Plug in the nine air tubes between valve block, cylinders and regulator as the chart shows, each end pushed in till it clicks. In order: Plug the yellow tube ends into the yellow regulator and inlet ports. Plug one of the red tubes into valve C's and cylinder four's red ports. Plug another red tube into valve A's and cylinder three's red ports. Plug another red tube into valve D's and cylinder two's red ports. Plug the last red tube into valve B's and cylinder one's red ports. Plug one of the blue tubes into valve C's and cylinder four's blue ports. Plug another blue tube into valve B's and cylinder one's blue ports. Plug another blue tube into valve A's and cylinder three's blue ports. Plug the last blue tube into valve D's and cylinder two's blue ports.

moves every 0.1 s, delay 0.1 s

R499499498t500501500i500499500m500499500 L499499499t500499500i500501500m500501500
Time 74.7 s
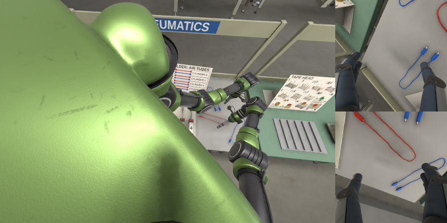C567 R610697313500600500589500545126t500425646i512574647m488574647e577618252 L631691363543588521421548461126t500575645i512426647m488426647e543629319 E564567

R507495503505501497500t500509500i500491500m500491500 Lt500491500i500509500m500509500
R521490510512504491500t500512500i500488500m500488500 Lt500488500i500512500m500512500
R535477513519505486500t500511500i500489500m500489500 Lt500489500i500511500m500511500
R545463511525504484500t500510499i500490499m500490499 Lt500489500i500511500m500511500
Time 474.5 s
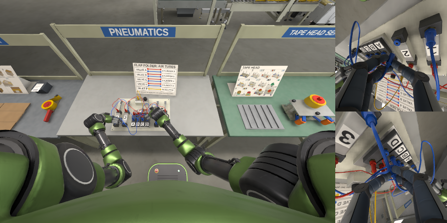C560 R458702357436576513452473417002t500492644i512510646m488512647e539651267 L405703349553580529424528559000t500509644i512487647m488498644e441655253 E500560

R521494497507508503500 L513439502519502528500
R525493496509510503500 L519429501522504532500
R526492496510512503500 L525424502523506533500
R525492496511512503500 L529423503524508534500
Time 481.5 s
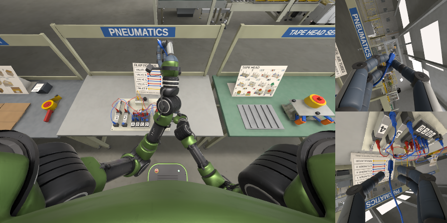C560 R505680350442548566420484442027t500477646i512521646m488521647e566653229 L496563362478483596534406491000t500509644i512487647m488499644e463651266 E500560

R493506506501500503500
R495503504
hold
hold
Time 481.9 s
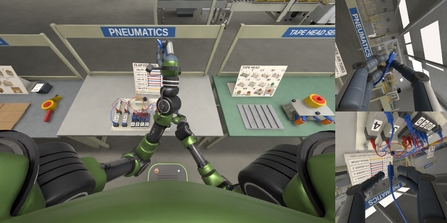C560 R503683353438542567422477442027t500477646i512521646m488521647e565653229 L496563362478483596534406491000t500509644i512487647m488499644e463651265 E500560

hold
hold
hold
hold
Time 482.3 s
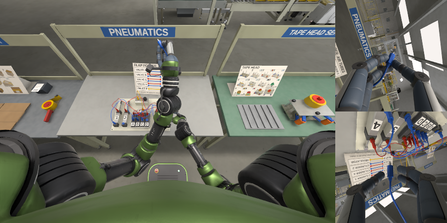C560 R502683353438542567422478442027t500477646i512521646m488521647e565653230 L496563362478483596534406491000t500509644i512487647m488499644e463651266 E500560

hold
hold
hold
hold
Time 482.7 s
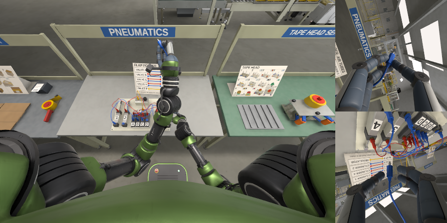C560 R502683353438542567422478442027t500477646i512521646m488521647e565653230 L496563362478483596534406491000t500509644i512487647m488499644e463651265 E500560

hold
hold
hold
hold
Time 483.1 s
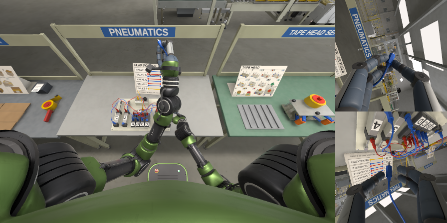C560 R502683353438542567422478442027t500477646i512521646m488521647e565653230 L496563362478483596534406491000t500509644i512486647m488499644e463651266 E500560

hold
hold
hold
hold
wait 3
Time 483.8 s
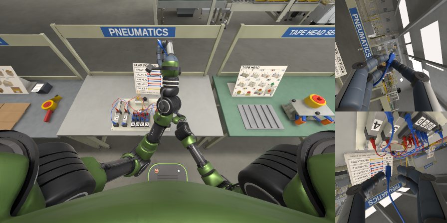C560 R502683353438542567422478442027t500477646i512521646m488521647e565653230 L496563362478483596534406491000t500509644i512486647m488499644e463651266 E500560

hold
R502500502497499501500
R504500505495498502500t500505500i500496500m500495500
R504499505495498502500t500506500
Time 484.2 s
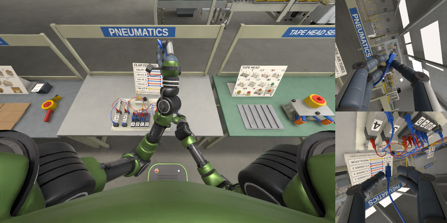C560 R503683353438542566422477442027t500477646i512521646m488521647e565653230 L496563362478483596534406491000t500509644i512486647m488499644e463651266 E500560

Ri500495500m500494500
Rt500506500i500495500m500494500
Rt500506500i500495500m500494500
Rt500506500i500495500m500494500
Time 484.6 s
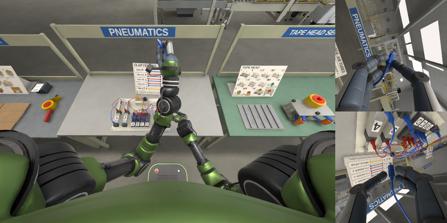C560 R504683354436544563424473441016t500483646i512516646m488515647e563654231 L496563362478483596534406491000t500509644i512486647m488499644e463651265 E500560

Rt500506500i500495500m500494500
Rt500501500i500495500m500499500
Rt500507497i500496498m500495498
Rt500513493i500491496m500490495
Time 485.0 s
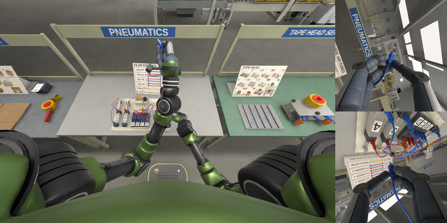C560 R504683354436544563424473441007t500488647i512513647m488511648e563654231 L496563362478483596534406491000t500509644i512486647m488499644e463651266 E500560

Rt500518490i500488494m500486493
Rt500516492m500487494
Rt500515493m500488495
Ri500487494
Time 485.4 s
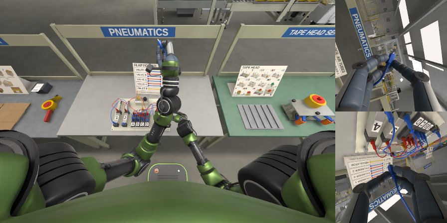C560 R504683354436544563424473441003t500491644i512513647m488509646e563654231 L496563362478483596534406491000t500509644i512486647m488499644e463651265 E500560

hold
hold
R493499501492498498500 L485513499494501491500
R486500503484495495500 L470527500487502482500
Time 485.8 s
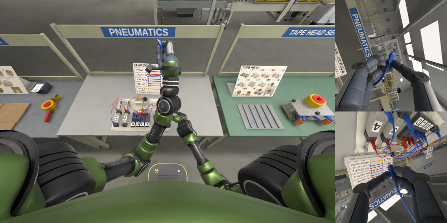C560 R504683354436544563424473441003t500491644i512513646m488509646e563654231 L496563362478483596534406492000t500509644i512486647m488499644e463651265 E500560

R480499505477491494500 L455541500480503473500
R478500505475488493500 L448547501477502469500
R479499505475485494500 L444551501475500467500
R480499504475483495500 L443553502474498467500
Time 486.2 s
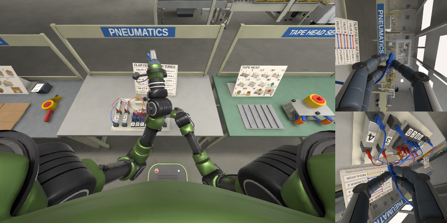C560 R497684356434562542427463442003t500491644i512513646m488509646e558655242 L481578363481512597503401513000t500509644i512486647m488499644e458653262 E500560

R483499504476482496500 L443554501473496467500
R485500504476482497500 L444554501473494468500
R487500504477482498500 L444554501473492469500
R488500504477482498500 L443554502473490471500
